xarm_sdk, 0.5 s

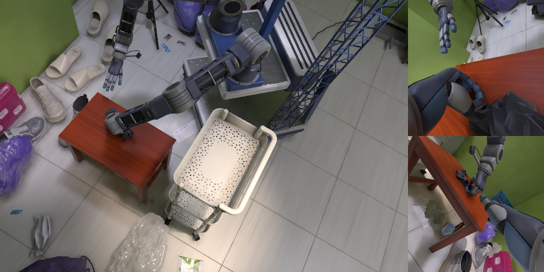R 729 -70 382, 15 23 -96, 52 81 27, 25, tips 46 87 62, 22 120 81, 4 129 86, -15 122 82. L 772 125 347, 0 0 -100, -10 100 0, 0, tips 15 -30 90, 16 -41 91, 6 -37 61, -8 -34 53. Camera 794 878 1842, -25 -35 -90, -95 28 16
right.set_servo_cartesian([729.0, -70.3, 382.1, 164.2, 0.0, 147.6])
right.set_gripper_position(262)
right.move_thumb(46.2, 87.1, 62.3)
right.move_index(22.0, 120.5, 81.1)
right.move_middle(3.5, 128.5, 85.7)
right.move_ring(-15.0, 121.8, 81.8)
left.set_servo_cartesian([771.7, 125.0, 347.0, 180.0, -0.2, -174.5])
left.set_gripper_position(0)
left.move_thumb(14.5, -29.5, 90.2)
left.move_index(16.3, -41.0, 90.9)
left.move_middle(5.7, -36.6, 60.5)
left.move_ring(-8.2, -33.7, 53.4)

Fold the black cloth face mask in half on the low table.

right.set_servo_cartesian([728.9, -70.5, 382.1, 164.2, 0.0, 147.6])
right.set_gripper_position(259)
right.move_thumb(46.3, 87.0, 62.3)
right.move_index(22.0, 120.4, 81.2)
right.move_middle(3.4, 128.7, 85.6)
right.move_ring(-14.9, 121.8, 81.8)
left.set_servo_cartesian([772.3, 125.5, 352.9, 180.0, -0.2, -174.5])
left.set_gripper_position(4)
left.move_thumb(14.5, -33.9, 88.6)
left.move_index(16.6, -38.3, 89.4)
left.move_middle(5.8, -36.7, 55.1)
left.move_ring(-8.2, -33.7, 49.7)
